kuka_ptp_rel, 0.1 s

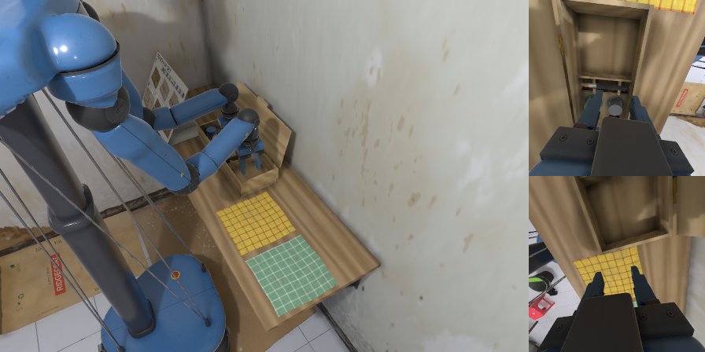R joints -30 17 80 0 -99 -59, 465 20 966, -1 0 -100, 100 -1 -1, 50. L joints -3 7 94 0 -102 -88, 466 199 966, 0 0 -100, -100 2 0, 50. Torso joints 845. Base. Camera 99 -891 1900, 30 64 -71, 90 -43 -1

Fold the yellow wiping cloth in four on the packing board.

R: PTP_REL {A1 -0.04, A2 0.18, A3 -0.33, A4 -0.02, A5 0.09, A6 0.04}
L: PTP_REL {A1 0.12, A2 0.11, A3 -0.23, A4 0.05, A5 0.08, A6 -0.12}
SET_base({forward -3.6, left -24.1, turn_left 0.44})
